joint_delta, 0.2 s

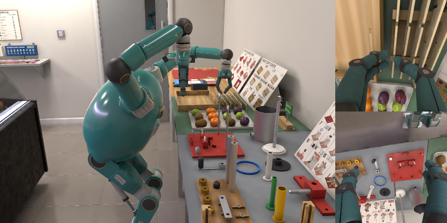R joints 70 135 1 109 144 -112 -55, 288 -350 308, 0 0 -100, 0 100 0, 126, tips 0 -75 146, 12 74 147, -12 74 147. L joints 133 87 -96 90 -70 93 35, 530 364 91, -7 -1 -100, 99 10 -7, 8, tips 0 13 145, 12 -12 146, -12 -12 146. Torso joints 336. Base. Camera 306 -1555 629, -7 94 -33, 100 6 -2

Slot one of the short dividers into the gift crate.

R501500499500500500500500 L485507501470490500461501t500500500i500500500m500500500 B500500500
